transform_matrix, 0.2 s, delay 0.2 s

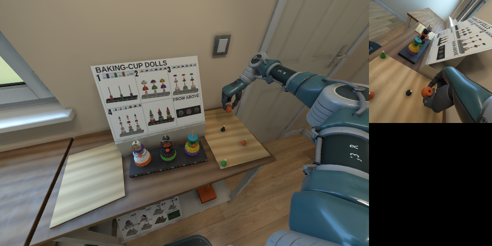R 571 -365 911, -4 0 -100, 8 100 0, 14, tips 15 25 124, 16 63 125, 6 44 66, -10 41 59, -22 41 53. Base. Head -14 43. Camera 134 -25 1281, 71 -18 -69, -25 -97 0
matrix: -0.996 0.076 -0.040 0.571 0.076 0.997 0.003 -0.365 0.040 0.000 -0.999 0.911; gripper: 0.014; thumb: 0.015 0.025 0.124; index: 0.016 0.063 0.125; middle: 0.006 0.044 0.066; ring: -0.010 0.041 0.059; little: -0.022 0.041 0.053
base: 0.000 0.000 0.000
head: -0.251 0.752

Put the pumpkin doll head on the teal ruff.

matrix: -0.970 -0.240 -0.045 0.537 -0.240 0.971 -0.009 -0.362 0.046 0.002 -0.999 0.925; gripper: 0.000; thumb: 0.016 0.031 0.123; index: 0.016 0.057 0.124; middle: 0.006 0.044 0.067; little: -0.021 0.040 0.054
